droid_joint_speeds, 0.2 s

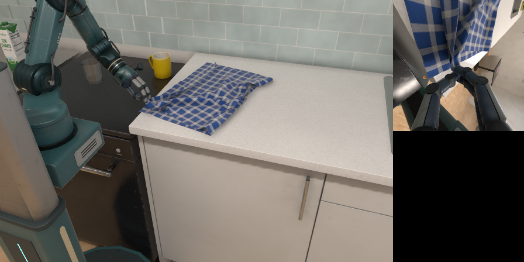R joints -42 53 25 133 -72 52 151, 375 -121 114, -14 -74 -66, -12 -65 75, 0, tips 0 -3 122, 10 0 123, -10 1 123. Torso joints 695. Camera -503 -665 699, 75 31 -58, 36 -93 -4

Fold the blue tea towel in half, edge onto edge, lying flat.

[-0.10, -0.04, 0.34, -0.02, -0.16, 0.03, 0.43, 1.00, 0.000, 0.000, 0.000, 0.000, 0.000, 0.000, 0.000, 0.000, 0.000, 0.000]
